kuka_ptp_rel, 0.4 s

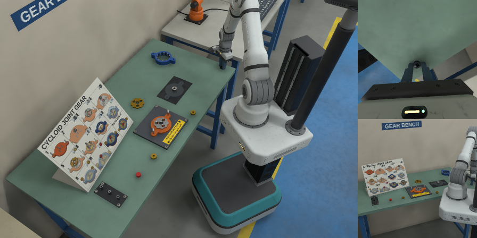R joints 106 44 113 -1 23 -107, -75 -467 14, 0 0 -100, 3 -100 0, 23. Torso joints 580. Base. Camera 728 656 1199, -26 -57 -78, -91 42 0

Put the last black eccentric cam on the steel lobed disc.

PTP_REL {A1 0.00, A2 -0.29, A3 0.05, A4 0.00, A5 0.24, A6 0.01}
GRIP(0.0)
